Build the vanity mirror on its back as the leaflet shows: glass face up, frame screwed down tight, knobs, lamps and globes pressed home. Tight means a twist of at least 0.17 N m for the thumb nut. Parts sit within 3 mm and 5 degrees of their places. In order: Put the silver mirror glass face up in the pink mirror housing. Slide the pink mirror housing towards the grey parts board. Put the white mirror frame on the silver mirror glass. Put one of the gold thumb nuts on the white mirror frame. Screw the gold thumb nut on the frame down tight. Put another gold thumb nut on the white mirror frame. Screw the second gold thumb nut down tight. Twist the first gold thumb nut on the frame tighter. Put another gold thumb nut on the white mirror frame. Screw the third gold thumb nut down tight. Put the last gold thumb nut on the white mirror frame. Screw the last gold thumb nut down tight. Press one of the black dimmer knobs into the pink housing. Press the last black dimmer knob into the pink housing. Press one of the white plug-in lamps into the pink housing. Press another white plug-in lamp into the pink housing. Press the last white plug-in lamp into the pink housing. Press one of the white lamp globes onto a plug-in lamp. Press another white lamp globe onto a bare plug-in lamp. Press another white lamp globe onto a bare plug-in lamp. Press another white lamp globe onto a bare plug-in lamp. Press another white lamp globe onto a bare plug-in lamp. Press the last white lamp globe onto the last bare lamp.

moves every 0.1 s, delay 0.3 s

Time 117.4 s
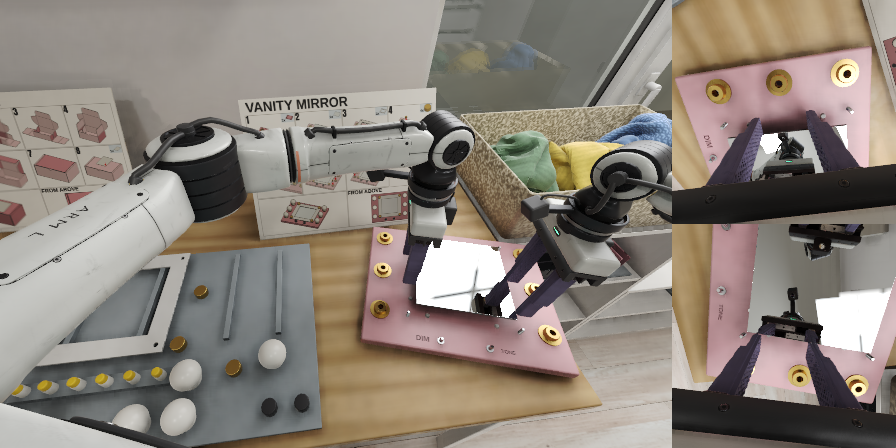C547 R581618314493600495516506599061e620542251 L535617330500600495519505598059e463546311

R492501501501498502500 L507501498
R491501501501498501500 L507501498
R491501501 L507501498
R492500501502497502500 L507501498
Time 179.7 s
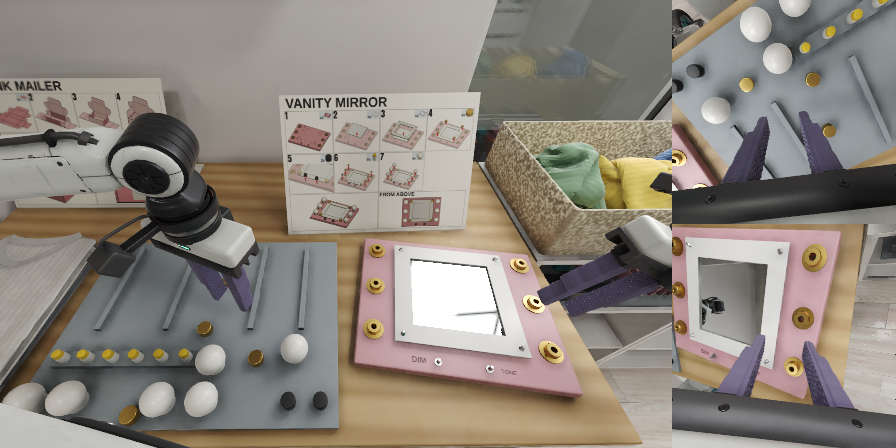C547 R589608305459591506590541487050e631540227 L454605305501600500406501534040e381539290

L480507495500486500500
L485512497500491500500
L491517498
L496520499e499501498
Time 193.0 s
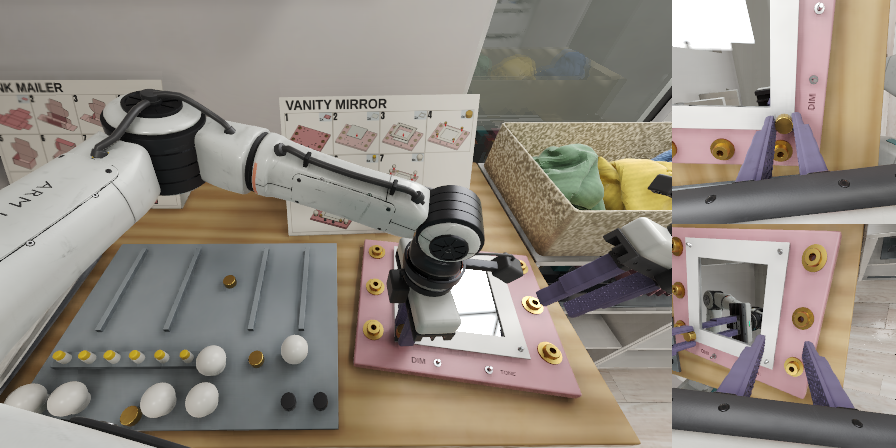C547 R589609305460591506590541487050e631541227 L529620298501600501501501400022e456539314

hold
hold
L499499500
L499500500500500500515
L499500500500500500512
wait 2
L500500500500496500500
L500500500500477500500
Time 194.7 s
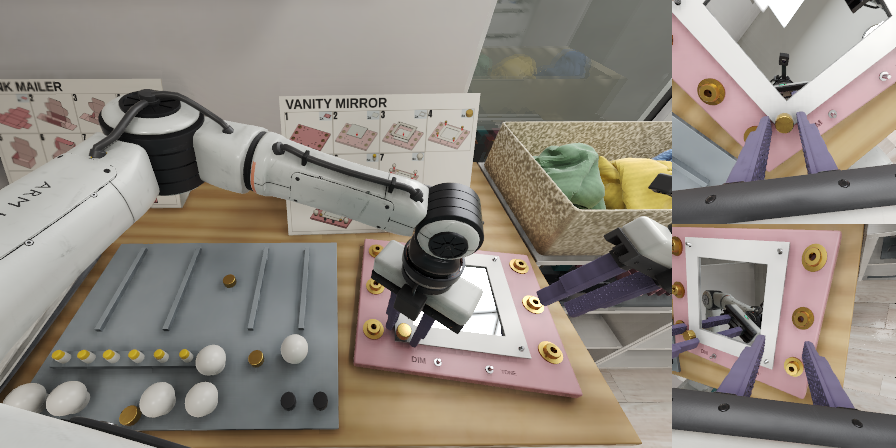C547 R589609305460591506590541487050e631541227 L528620299500600501588501452034e455539314

L500500499500446500500
L500500500500446500500
L499500500500447500500e499501500
L500500500500447500500
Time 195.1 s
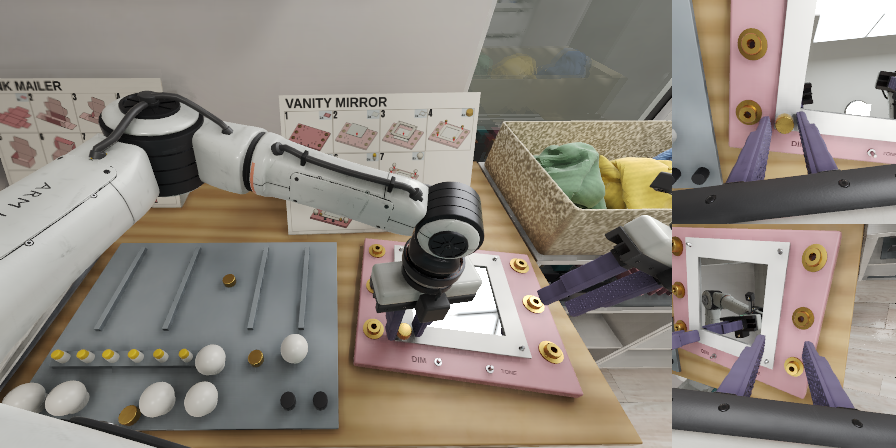C547 R589608305460591506590541487050e631541227 L527619299500600500598500521034e455540314

L500500500500447500500
L500500499500447500500e500502500
L500500499500447500500e500501500
L500500500500447500500e500502500
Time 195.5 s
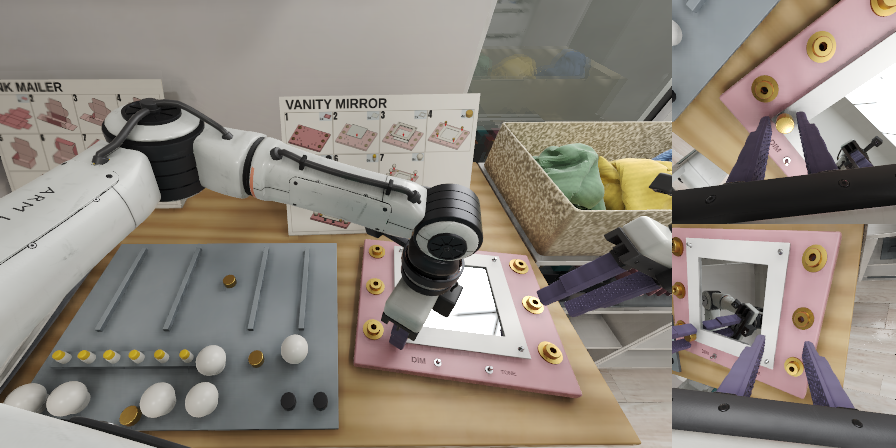C547 R589609305460591506590541487050e631541227 L527620299500600500542500591034e455542314

L500500500499447500500e499503500
L501500500499447500500e501503499
L501500500500446500500e502503499
L500501500500446500500e500504500
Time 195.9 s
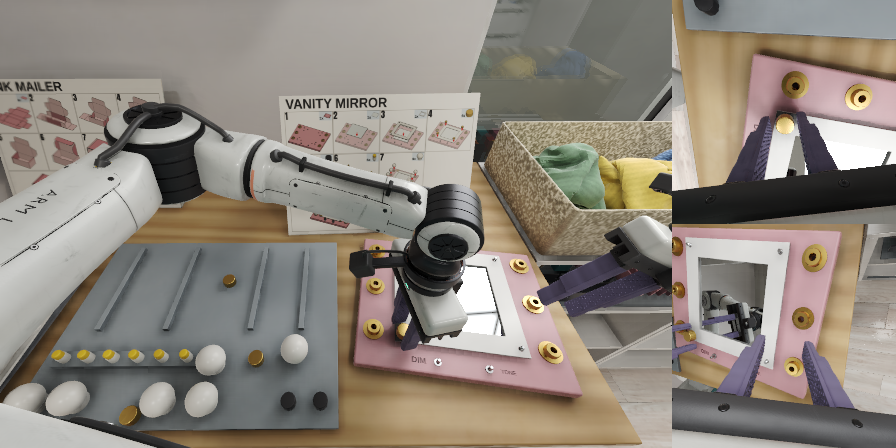C547 R589608305460591506590541487050e631541227 L527619298500600500463500593034e454542314

L500500500500447500500
L500499500500447500500
L500500500500447500500
L500500501500447500500
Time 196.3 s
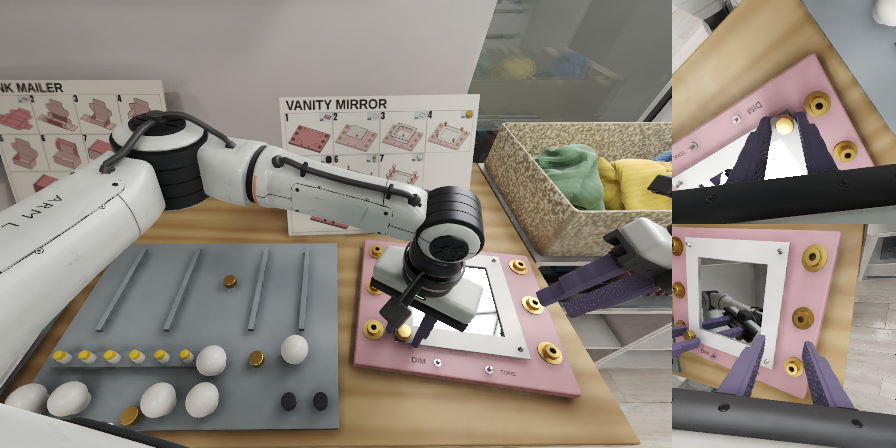C547 R589609305460591506590541487050e631541228 L527620298500600499411500545034e455544314

L500500500500447500500e500502499
L500501500500447500500e500502499
L500501500500450500500e499504500
L500501500500469500500
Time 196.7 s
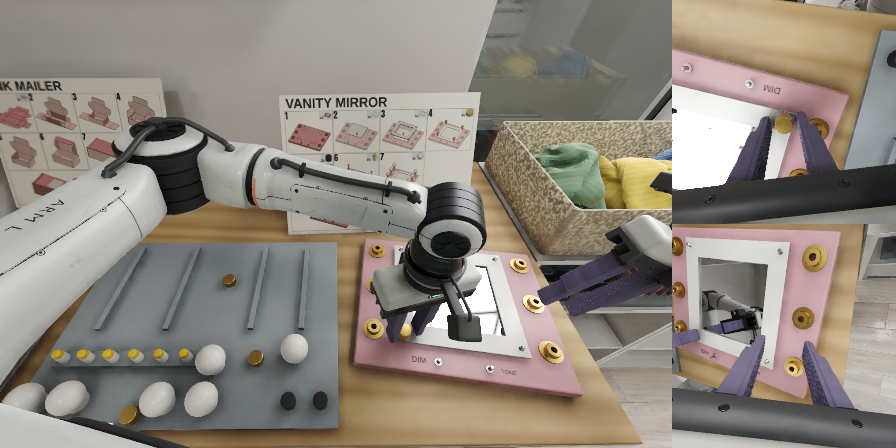C547 R589608305460591506590541487050e631541227 L528619298500600500406500466034e454546314

hold
hold
L500500500500500500496
L500500500
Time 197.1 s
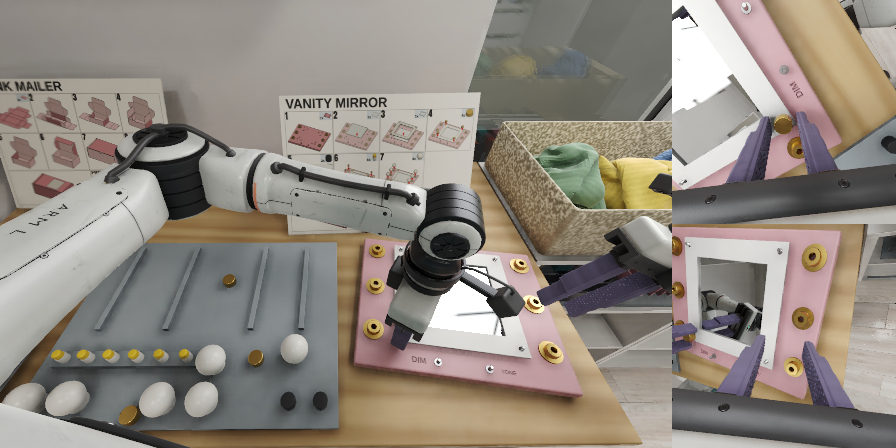C547 R589608305460591506590541487050e631541227 L528619298500600500449500414034e454547314

L500500500500500500496
L500500500500500500496
hold
L500500500500500500496
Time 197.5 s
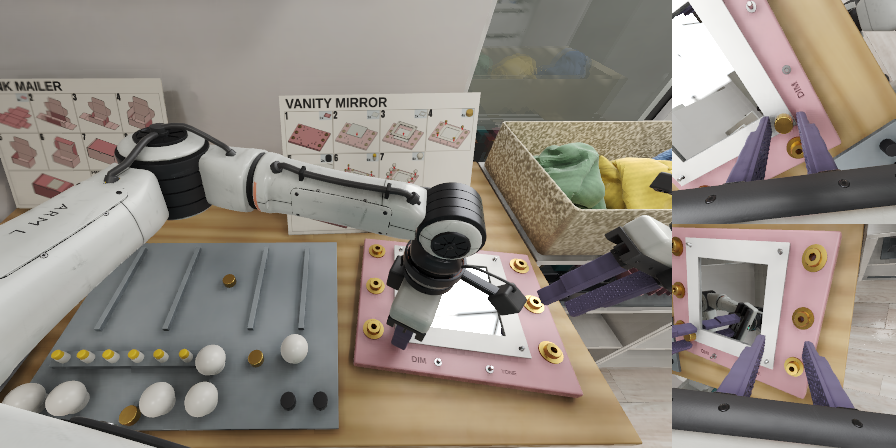C547 R589608305460591506590541487050e631541227 L528619298500600500449500414030e454547314

hold
L500500500500500500496
hold
L500500500500500500496
hold
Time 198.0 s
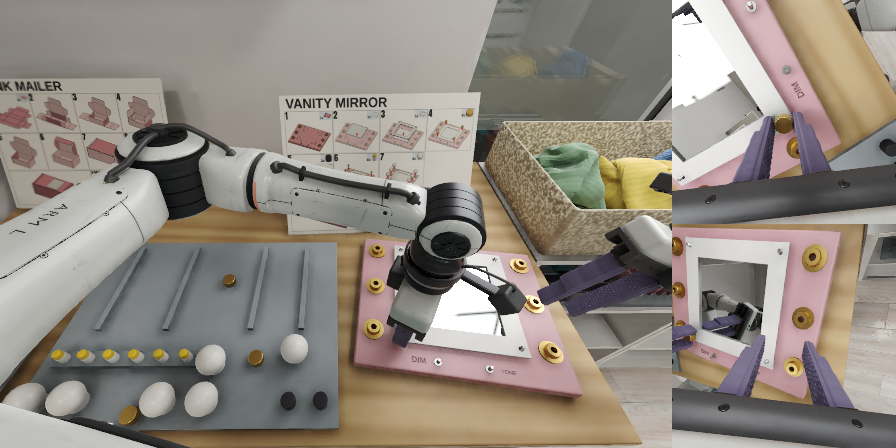C547 R589608305460591506590541487050e631541227 L528619298500600500449500414026e454547314

hold
L500500499500500500496
hold
L500500499500501500496
L500500499500500500505
L500500499500500500500
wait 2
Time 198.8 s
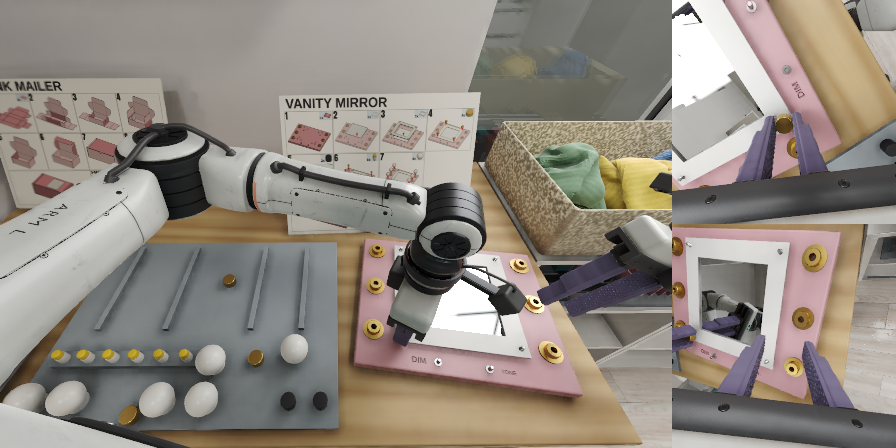C547 R589608305460591506590541487050e631541227 L528619298500600500449500414022e454547314

L500500499500521500500
L500500499500542500500
L500500499500550500500
L500500499500551500500e500493501
L500500499500550500500e500492501
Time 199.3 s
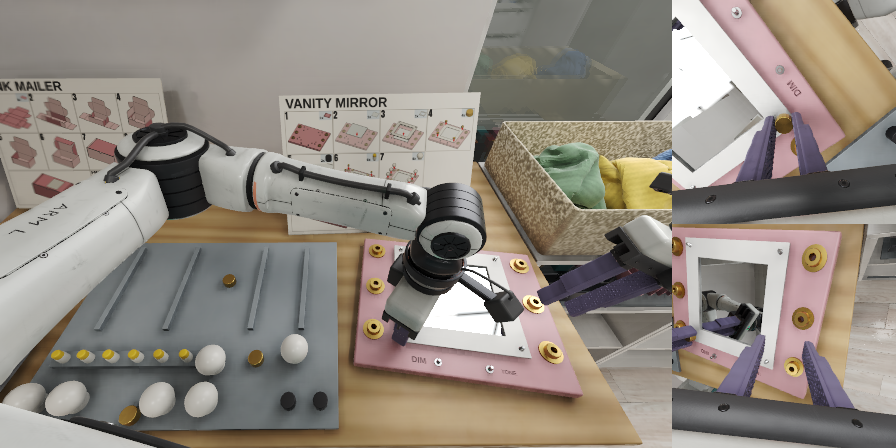C547 R589608305460591506590541487050e631541227 L528619298500600500431500427022e454547314

L500500499500546500500e501495500
L500500499500529500500
hold
hold
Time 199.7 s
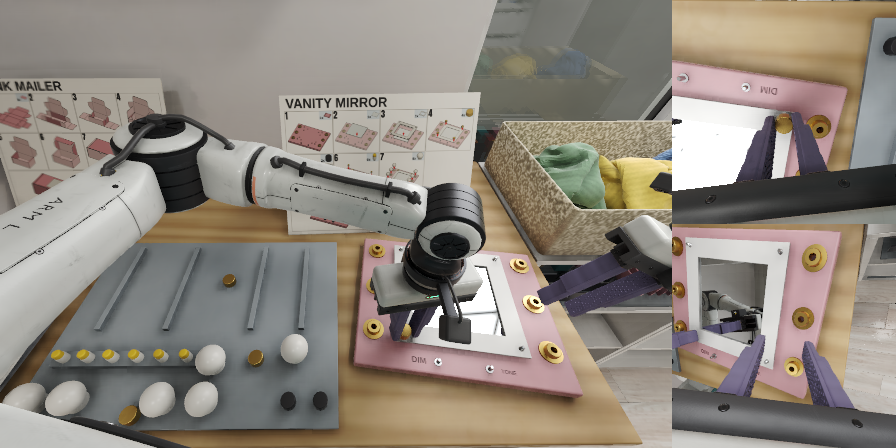C547 R589609305460591506590541487050e631541227 L528620298500600500400500502022e454545314

hold
L500500499499521500500
L500500499499543500500
L500500499500549500500
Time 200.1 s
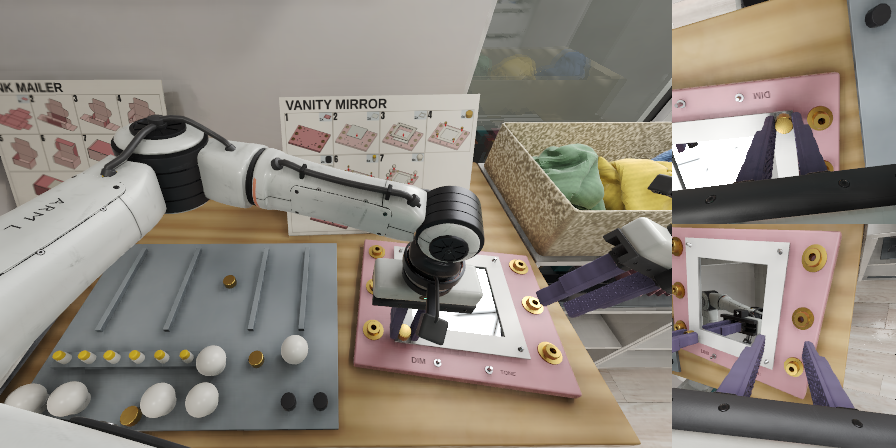C547 R589609305460591506590541487050e631541227 L527620298500600500401500511022e455545314

L500500499500549500500e500494501
L500500499500550500500e500493501
L500500499500547500500
L500500499500529500500
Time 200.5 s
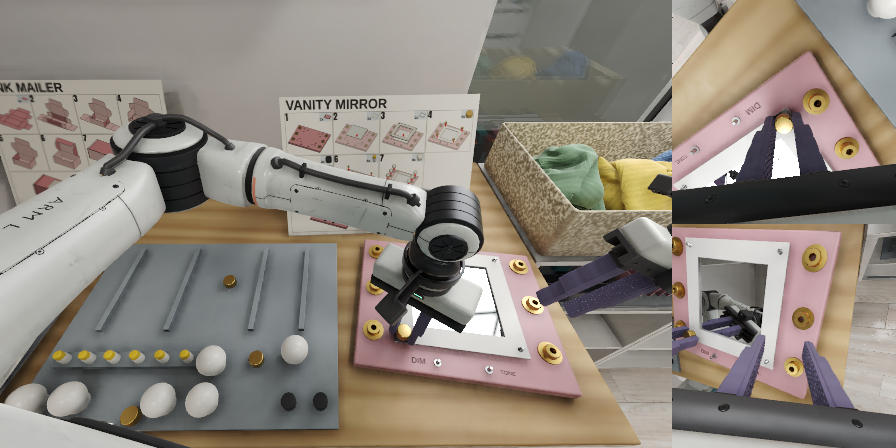C547 R589609305460591506590541487050e631541227 L527619298500600500431500572022e455543314

hold
hold
hold
L500500499500521500500
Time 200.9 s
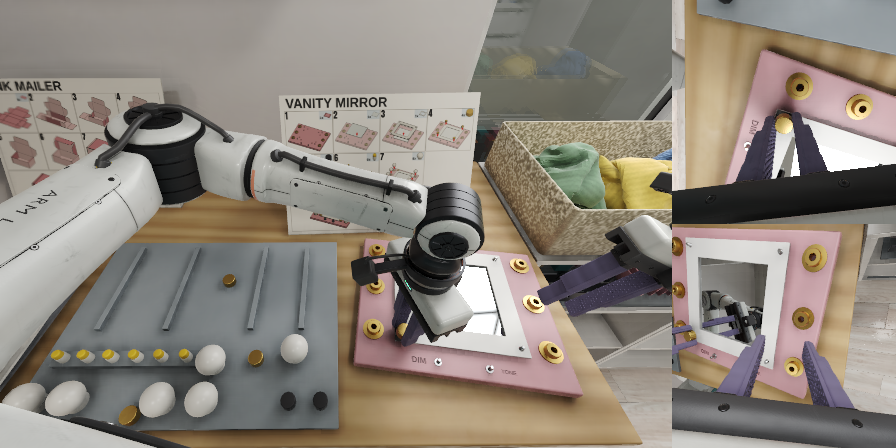C547 R589608305460591506590541487050e631541227 L527619298500600500470500595022e455542314

L500500499500542500500
L499500499500549500500
L499500499500550501500e501495500
L499500499500550501500e502494500
